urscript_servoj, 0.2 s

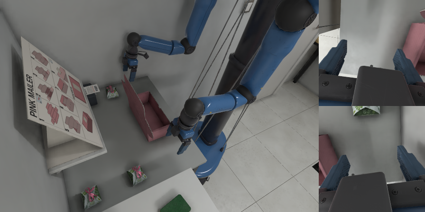R joints 12 2 105 2 -97 -12, 476 -292 132, 18 0 -98, 1 -100 1, 94. L joints 3 -4 111 1 -95 -2, 455 232 131, 22 0 -98, 1 -100 0, 92. Torso joints 788. Base. Camera 772 572 875, -35 -56 -75, -89 45 8
servoj([0.2089, 0.0397, 1.8357, 0.0339, -1.6992, -0.2109]) # right
rq_move(0) # right
servoj([0.0515, -0.0637, 1.9406, 0.0118, -1.6562, -0.0391]) # left
rq_move(6) # left
set_torso([0.788])
set_base([0.000, 0.000, 0.0000])

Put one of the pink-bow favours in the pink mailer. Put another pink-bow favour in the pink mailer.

servoj([0.1903, 0.1885, 1.6181, 0.0232, -1.6305, -0.1964]) # right
servoj([0.1092, 0.0578, 1.7922, 0.0150, -1.6423, -0.0821]) # left
rq_move(0) # left
set_base([0.000, 0.000, -0.0002])
